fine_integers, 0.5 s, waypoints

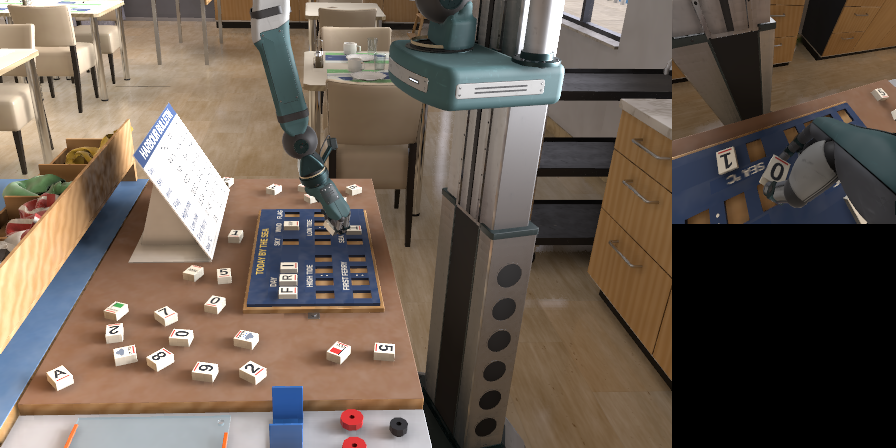R 260 -66 880, -13 -53 -84, -42 79 -44, 21, tips 15 21 124, 15 70 126, 7 44 68. Base. Camera 635 1239 1540, -25 -86 -44, -96 27 2
25988,-6571,88007,5505,-27438,7615,2057,1480,2113,12424,1460,6988,12564,660,4353,6779,0,0,0

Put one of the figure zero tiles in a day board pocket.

22942,91,85629,16918,-23807,4739,508,1550,2740,12348,1560,6384,12472,654,4356,6804,-5,0,1
